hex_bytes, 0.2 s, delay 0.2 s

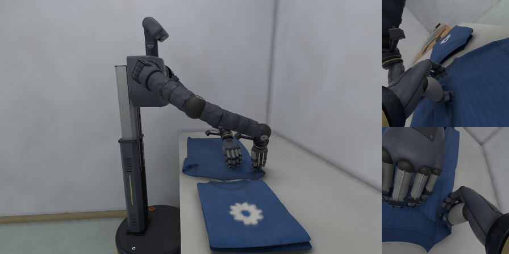R 309 427 911, -3 99 -10, 25 11 96, 13, tips 15 33 125, 21 61 125, 4 61 125, -13 62 122, -28 64 109. L 186 420 933, 3 95 -31, -9 31 95, 49, tips 15 -15 125, 21 -79 125, 4 -79 125, -13 -80 122, -27 -81 109. Base. Camera 447, 0 23 97, 100 2 0

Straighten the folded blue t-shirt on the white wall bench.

800800800800800800DA580080080080C80580A80080080080080080080080080088281A7EF800800800766800800800800800800800800800800800800800800800800800800
